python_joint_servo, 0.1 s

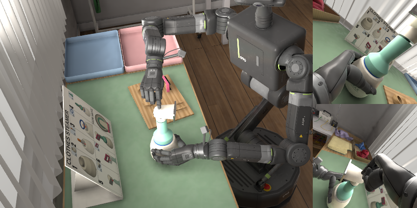R joints 101 29 -73 94 77 -53 24, 578 24 270, 17 30 -94, 67 67 34, 0, tips 21 44 80, 17 49 125, 6 44 75, -10 40 66, -22 39 59. L joints 32 26 -31 98 56 -27 59, 583 37 60, 17 -95 -26, -99 -17 -1, 96, tips 16 18 121, 22 -100 126, 5 -101 127, -12 -103 122, -28 -98 106. Torso joints 194. Base. Camera 1043 880 1192, -34 -64 -68, -83 54 -9
right.servo_j([1.757, 0.514, -1.272, 1.637, 1.351, -0.925, 0.420])
right.gripper.move(0.000)
right.move_thumb(0.021, 0.044, 0.080)
right.move_index(0.017, 0.049, 0.125)
right.move_middle(0.006, 0.044, 0.075)
right.move_ring(-0.010, 0.040, 0.066)
right.move_little(-0.022, 0.039, 0.059)
left.servo_j([0.562, 0.451, -0.543, 1.702, 0.974, -0.476, 1.034])
left.gripper.move(0.096)
left.move_thumb(0.016, 0.018, 0.121)
left.move_index(0.022, -0.100, 0.126)
left.move_middle(0.005, -0.101, 0.127)
left.move_ring(-0.012, -0.103, 0.122)
left.move_little(-0.028, -0.098, 0.106)
torso.move(0.194)
base.move(0.000, 0.000, 0.000)

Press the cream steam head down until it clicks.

right.servo_j([1.750, 0.515, -1.278, 1.638, 1.348, -0.926, 0.417])
right.move_thumb(0.021, 0.045, 0.080)
right.move_index(0.017, 0.050, 0.125)
left.servo_j([0.559, 0.445, -0.540, 1.704, 0.961, -0.488, 1.047])
left.gripper.move(0.088)
left.move_thumb(0.014, 0.004, 0.124)
left.move_index(0.020, -0.086, 0.129)
left.move_middle(0.004, -0.092, 0.126)
left.move_ring(-0.011, -0.096, 0.123)
